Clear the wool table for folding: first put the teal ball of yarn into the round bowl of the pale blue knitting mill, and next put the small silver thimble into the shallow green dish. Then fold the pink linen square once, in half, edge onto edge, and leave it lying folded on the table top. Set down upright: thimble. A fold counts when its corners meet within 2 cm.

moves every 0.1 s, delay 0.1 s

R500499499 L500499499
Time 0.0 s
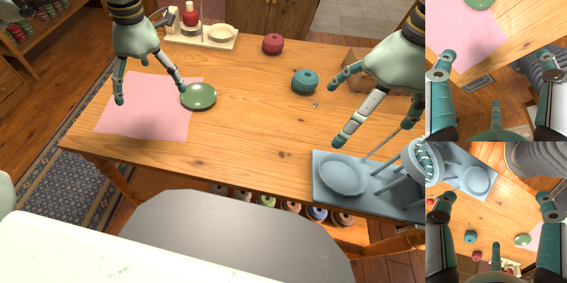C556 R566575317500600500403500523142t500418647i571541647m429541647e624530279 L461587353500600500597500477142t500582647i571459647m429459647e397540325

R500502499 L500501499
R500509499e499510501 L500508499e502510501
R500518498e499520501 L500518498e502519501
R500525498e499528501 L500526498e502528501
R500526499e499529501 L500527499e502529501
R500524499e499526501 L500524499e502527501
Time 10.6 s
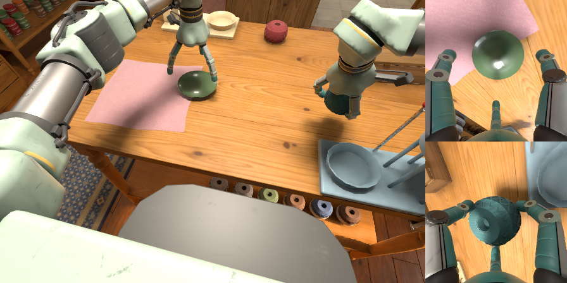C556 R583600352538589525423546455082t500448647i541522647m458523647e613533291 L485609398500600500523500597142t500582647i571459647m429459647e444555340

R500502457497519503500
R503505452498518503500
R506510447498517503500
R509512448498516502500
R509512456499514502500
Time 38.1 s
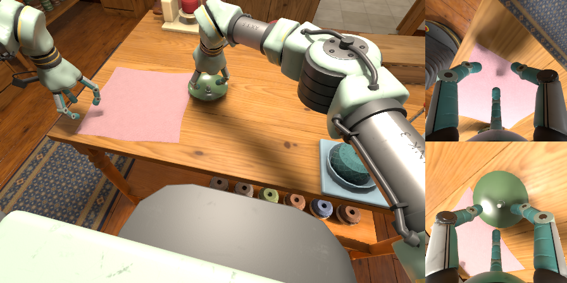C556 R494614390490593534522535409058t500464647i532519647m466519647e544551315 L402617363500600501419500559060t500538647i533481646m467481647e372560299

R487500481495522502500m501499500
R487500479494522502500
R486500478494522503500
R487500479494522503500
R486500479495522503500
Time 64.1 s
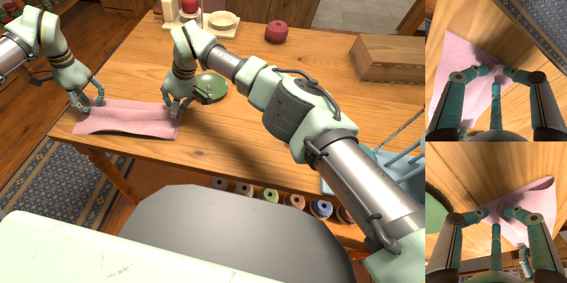C556 R470625370472595510412479457030t500477646i521512647m480512647e535567312 L402625375500600500418500558030t500523646i520488647m480489647e381567308

R501473508504501502500 L502480513
R500476500500504501500 L502478505500501500500
R500485495497510501500 L502480499500503500500
R499493491495515501500 L502486494500507501500
R498497489493519501500 L502491492500512501500
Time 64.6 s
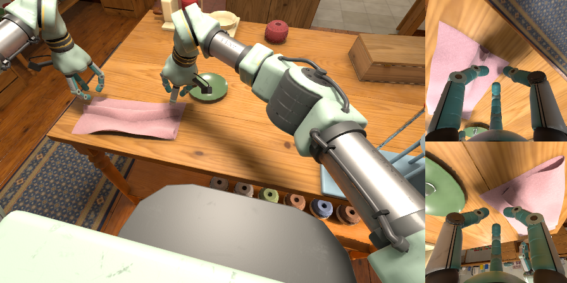C556 R470616374471594516410479461030t500477646i521512647m480512647e536562313 L402618381500600500419500559030t500523646i520488647m480489647e384564312

R498498487492520500500 L503495489500516500500
R498498486492521500500 L503498487500517500500
R497498485492521500500e493504497 L503499485500518500500
R498499485492521501500e494504499 L503499484500518500500
R498499485492521501500e494500500 L503498484500518499500
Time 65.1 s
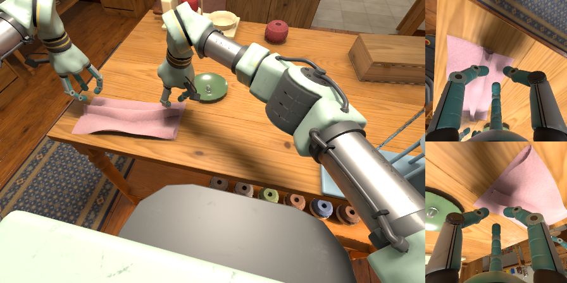C556 R469616370475596514403475494030t500477646i521512647m480512647e536563313 L403616376499600500435500576030t500523646i520488647m480489647e381562309

R498498486492520500500e494496499 L503498484500518499500
R498498486492520500500e494496499 L503498484500518500500
R497498485492520500500e494499498 L503499483500518500500
R498499485492521500500e495502498 L503499483499518500500
R498499485492521500500 L503499484499518500500
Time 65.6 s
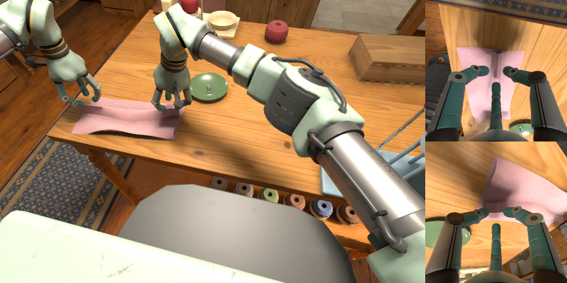C556 R468616364478597509407476528030t500477646i521512647m480512647e535563313 L404616369500600500459500591030t500523646i520488647m480489647e377561304

R498499486492521501500 L504499485500518500500
R498498486492520501500 L504498485500517500500
R499498488493517501500 L503498487500514500500
R499498490495514500500 L502498490500511500500
R500499493497509500500 L501499493
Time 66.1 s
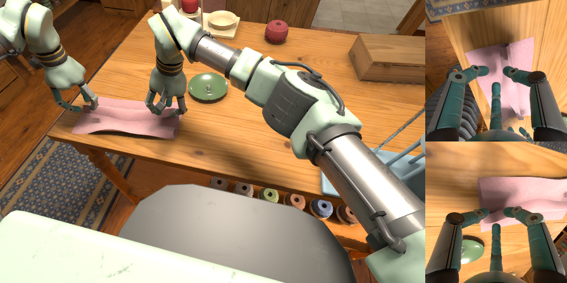C556 R467616358479598503422481559030t500477646i521512647m480512647e535564312 L405616363499600499486500599030t500523646i520488647m480489647e374559301

L501499496500503500500
hold
hold
hold
R502507499500499500500t500502500i497498499m503498499 L501507497500499500500t500498500i497502499m502501500
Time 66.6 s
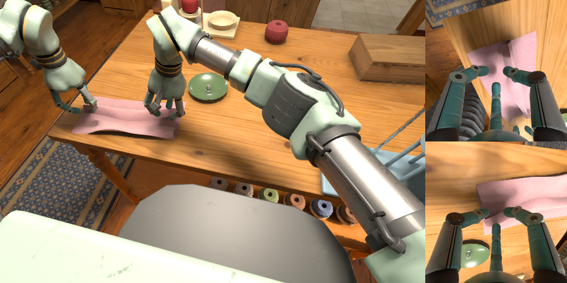C556 R466616356479598502426483566030t500477646i521512647m480512647e535565312 L406616362499600499492501600030t500523646i520488647m480489647e373559300

R502516499500498500500t500505500i495497499m505497499 L502516495t500496500i495503499m504502500
R502523499i495497500m505497500 L502522495500499500500t500496500m504502500
R501522500t500505500i496498500 L502522496500499500500t500495500i496503500m504502500
R501519499t500502500i498499500m501499500 L501519498t500496500i497502500m504502500
R501515499t500508497i490494495m510494495 L501515498t500493497i491505496m510506495
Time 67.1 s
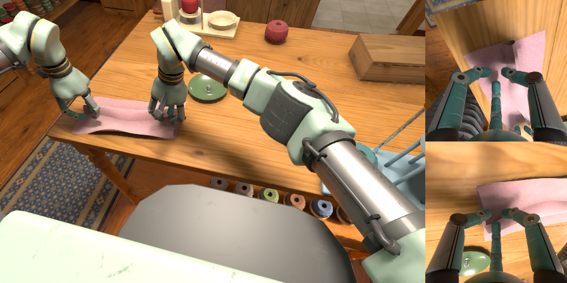C556 R467623357479598502425483564020t500482646i516509647m485509647e534569311 L406623361500600499490501600021t500518646i516491646m484491647e373562299

R501511498t500502500i498499500m502499500 L501511499t500498500i498501500m502501500
R501508499t500506497i491495495m509495495 L501508498t500493497i491505495m509505495
R501504498t500498502i503502502m497502502 L501505498t500502502i503498502m497498502
L501502498t500497499i495503498m504503498
Ri504502502m496502502 Lt500505503i505497503m495497503
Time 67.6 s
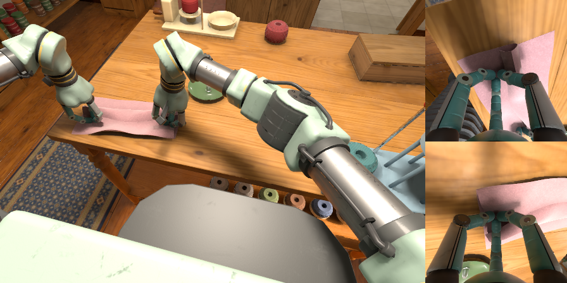C556 R467629357479598502425483564004t500489644i509505644m492505644e533572311 L406629361500600499490501599004t500511644i508495644m492495644e373564299

Rt500501500i495497498m505497498 Lt500505503
Rt500503498i490494495m510494495 Lt500507503
Rt500502499i493496497m507496497 Lt500507503i505497502
R500501499t500499501i499499500m501499500 Lt500517501
Rt500497502i501501501m499501501 Lt500520503m497498502
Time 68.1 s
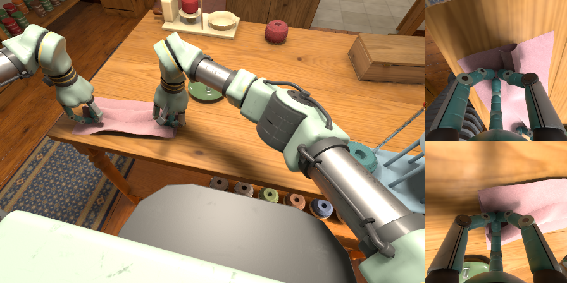C556 R467629357480598502425483564000t500491643i507504643m494503643e533572311 L406629361500600500490500599008t500512645i510494645m490494645e373564299

Ri502501501m498501501 Lt500521503i504498502
Rt500493503i505504502m494504502 Lt500524503
Rt500492504i505503502 Lt500525502
Rt500491504 Lt500525502
Rt500490505i502501501m496502502 Lt500521500
